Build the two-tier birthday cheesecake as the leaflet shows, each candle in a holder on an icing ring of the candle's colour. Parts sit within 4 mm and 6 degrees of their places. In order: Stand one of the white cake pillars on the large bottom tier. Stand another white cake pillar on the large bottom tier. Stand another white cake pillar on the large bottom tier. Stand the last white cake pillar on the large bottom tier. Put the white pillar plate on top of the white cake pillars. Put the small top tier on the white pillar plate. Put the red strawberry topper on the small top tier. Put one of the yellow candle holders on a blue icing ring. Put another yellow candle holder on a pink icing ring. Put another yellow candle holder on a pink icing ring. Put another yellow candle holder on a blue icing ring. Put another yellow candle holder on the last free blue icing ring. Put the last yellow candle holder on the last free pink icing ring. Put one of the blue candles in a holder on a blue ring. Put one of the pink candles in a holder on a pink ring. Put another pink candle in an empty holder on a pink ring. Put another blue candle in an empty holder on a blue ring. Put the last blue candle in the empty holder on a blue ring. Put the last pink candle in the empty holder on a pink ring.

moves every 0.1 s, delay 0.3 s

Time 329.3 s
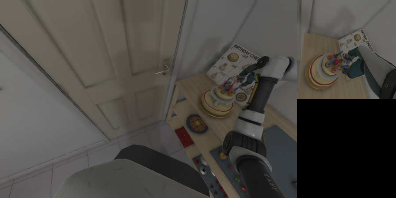C553 R624605352502600509524491597015t515532624i524562625m506563625r491540566l479540559e580602270

R504499498499519501500
R504498497500519500500
R504499497500519500500
R504499497499519501500
R505498497499519501500
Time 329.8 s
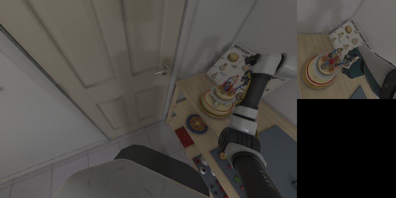C553 R627603352502600506551493586015t515532624i524562625m506563625r491540566l479540559e577601273

R504498498499519500500
R505498498499520500500
R504498497499519501500
R504498497499519501500
R504498497499519500500
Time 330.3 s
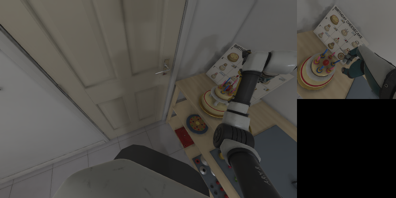C553 R630604350503600505577495563015t515532624i524562625m506563625r491540566l479540559e573599277

R504497498499519500500
R504498498500519501500
R505498498500519501500
R505499497499519501500
R505498497499519501500
